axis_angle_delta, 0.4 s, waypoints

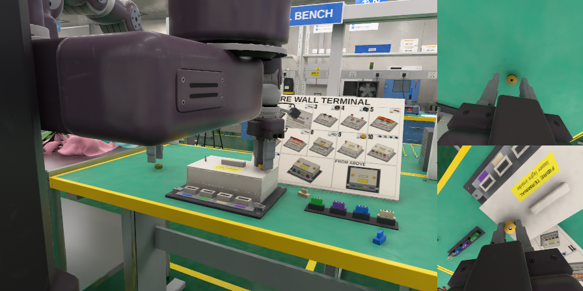R 490 -90 95, 0 0 -100, 51 86 0, 25. L 552 324 43, 0 1 -100, 97 25 0, 46. Base. Camera -259 -345 308, 87 45 -21, 46 -89 2

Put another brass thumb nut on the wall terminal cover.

right position: 0.1 0.0 -0.1; rotation: -0.06 1.00 -0.02 0.1; gripper: 1.5
left position: 0.1 0.0 -0.1
base: 0.0 0.0 0.0
